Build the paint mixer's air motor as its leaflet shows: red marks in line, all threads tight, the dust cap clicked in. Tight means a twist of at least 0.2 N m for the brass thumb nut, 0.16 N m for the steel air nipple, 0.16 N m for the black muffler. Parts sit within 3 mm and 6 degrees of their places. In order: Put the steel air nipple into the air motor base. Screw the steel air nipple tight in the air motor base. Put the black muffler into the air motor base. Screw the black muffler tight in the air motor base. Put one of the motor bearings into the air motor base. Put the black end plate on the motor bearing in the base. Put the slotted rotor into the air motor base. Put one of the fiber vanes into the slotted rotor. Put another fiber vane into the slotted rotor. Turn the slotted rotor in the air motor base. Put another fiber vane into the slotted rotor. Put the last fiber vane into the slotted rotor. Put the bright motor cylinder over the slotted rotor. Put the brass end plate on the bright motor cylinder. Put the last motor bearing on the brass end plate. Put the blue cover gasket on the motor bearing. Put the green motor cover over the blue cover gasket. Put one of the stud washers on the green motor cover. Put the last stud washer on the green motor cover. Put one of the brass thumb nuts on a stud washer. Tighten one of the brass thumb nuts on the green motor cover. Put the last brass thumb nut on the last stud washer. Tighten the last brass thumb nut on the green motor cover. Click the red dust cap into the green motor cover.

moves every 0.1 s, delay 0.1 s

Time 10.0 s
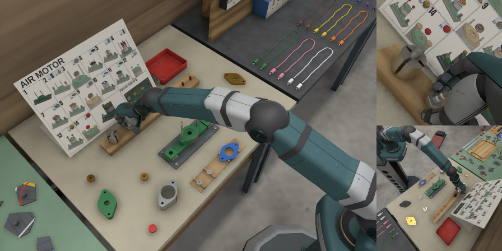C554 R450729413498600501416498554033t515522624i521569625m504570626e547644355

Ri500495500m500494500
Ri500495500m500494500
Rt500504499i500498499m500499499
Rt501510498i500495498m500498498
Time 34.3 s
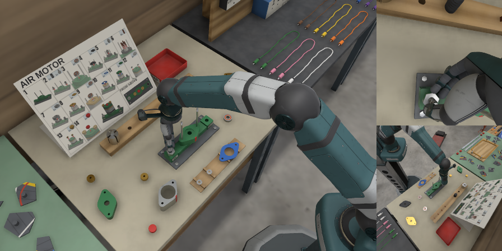C554 R487723388508580441488560579020t516530624i522564625m504567626e556626351

R500499499500485499500t500496500i500503500m500503500
R497500499500468500500t500495500i500505500m500506500
R495501497500454500500t499490500i500510500m500508500
R495500495500447499500i499510501
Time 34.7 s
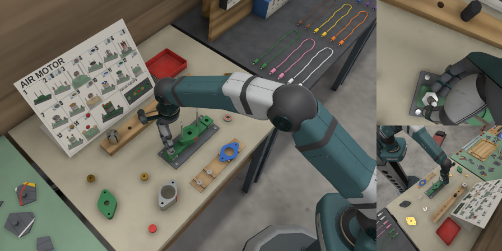C554 R487723388525580446465560572029t516525624i522568625m504571626e555627352

R495500494500443499500i499506501
R496500493500442500500
R497501493500442500500
R499500493500443500500
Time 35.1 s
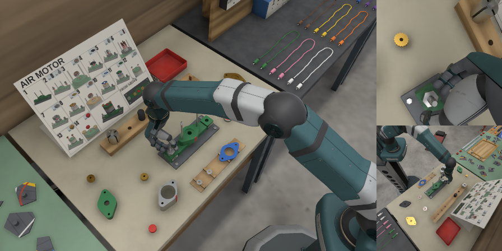C554 R486723387559580487422560517043t516518624i521577626m504575626e551632350

R502500492500442500500
R503500492500442500500i501497499
R503499493500442500500
R505500494500443499500
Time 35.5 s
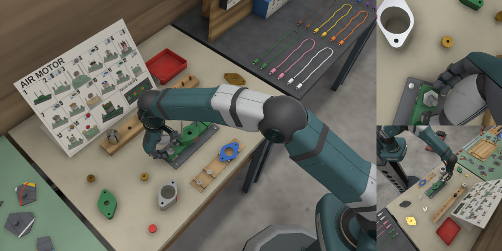C554 R487723385553580529430560462042t516518624i521575625m504575626e550630347

R506500495500443499500
R507500497500443499500
R507499499500442500500i500501501
R508499500500442500500
